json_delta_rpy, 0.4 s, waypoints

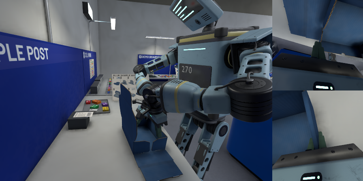R 394 -108 21, 47 -1 -88, -1 -100 0, 9. L 371 158 109, -21 0 -98, -2 -100 0, 0. Base. Camera 658 644 460, -31 -92 -25, -95 32 3

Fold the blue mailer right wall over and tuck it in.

{"right": {"position": {"x": -0.6, "y": 0.2, "z": -2.1}, "rotation": {"roll": -0.3, "pitch": -0.1, "yaw": 0.1}, "grip": 0.00}, "left": {"position": {"x": 22.9, "y": 106.5, "z": -29.8}, "rotation": {"roll": -0.6, "pitch": -8.4, "yaw": 0.0}}, "base": {"forward": -0.2, "left": -0.1, "turn_left": 0.0}}
